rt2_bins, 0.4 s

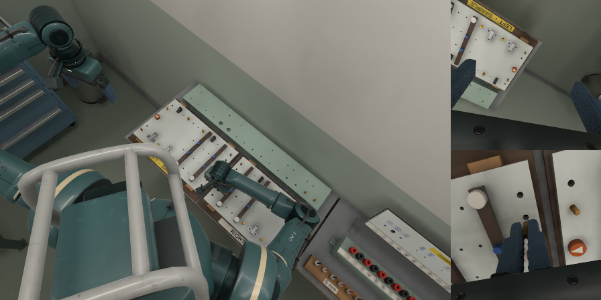R 335 -47 38, 1 -1 -100, 32 95 -1, 7. L 339 362 444, 0 0 -100, 0 100 0, 110. Base. Camera 67 -99 1047, 40 8 -91, 39 -92 9

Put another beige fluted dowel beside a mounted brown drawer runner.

0 127 127 111 127 126 128 255 128 128 128 128 128 128 0 128 128 128
